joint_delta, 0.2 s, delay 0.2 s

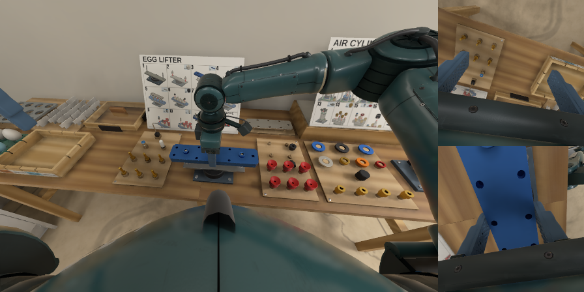R joints 102 12 -104 101 99 -78 2, 393 15 91, 1 -1 -100, -100 9 -1, 60. L joints 15 115 12 117 125 -101 30, 295 376 304, 0 0 -100, 0 100 0, 110. Torso joints 318. Base. Head 0 49. Camera 108 0 455, 66 0 -75, 0 -100 0

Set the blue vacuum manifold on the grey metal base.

R473496481500469521509491 L502499499501500499500500
